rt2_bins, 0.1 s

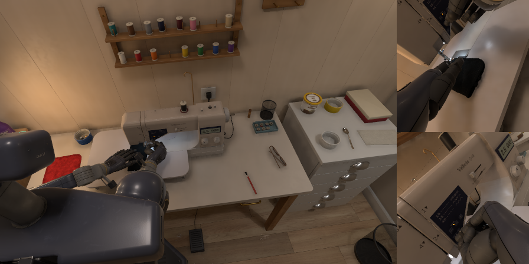R 492 -167 913, 90 37 -24, 38 -93 0, 0, tips 22 45 81, 18 47 124, 6 44 75, -10 40 66, -22 38 59. L 409 -16 816, 18 -6 -98, -79 59 -18, 30, tips 56 -104 75, 26 -144 96, 5 -153 102, -17 -145 98, -40 -123 85. Base. Camera -173 -347 1749, 64 -4 -77, -11 -99 -4

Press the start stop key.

0 129 128 128 128 128 128 255 128 128 128 128 128 128 128 128 128 128 128 128 128 128 128 128 128 128 128 128 128 177 128 128 128 128 128 128 128 128 128 128 128 128 128 128 128 128 128 128
